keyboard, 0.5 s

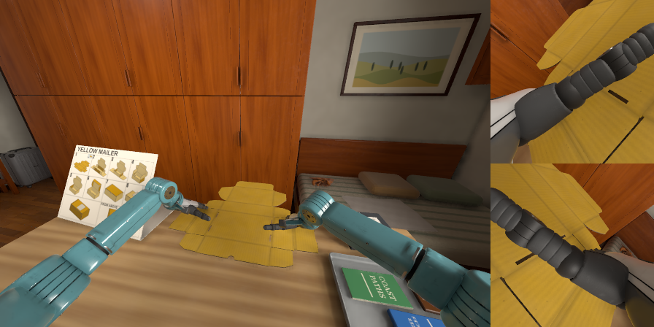R 171 473 444, -1 99 -11, 6 11 99, 96, tips 122 1 32, 27 145 95, 4 157 97. L -211 474 524, -3 99 -10, -32 -10 -94, 96, tips 122 -1 31, 27 -146 94, 4 -157 97. Base. Head 12 22. Camera 1289, 0 38 93, 100 0 0

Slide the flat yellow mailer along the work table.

R> a21 s68 index 0 -2 3 middle 3 0 0 L> a21 s67 middle 2 10 9
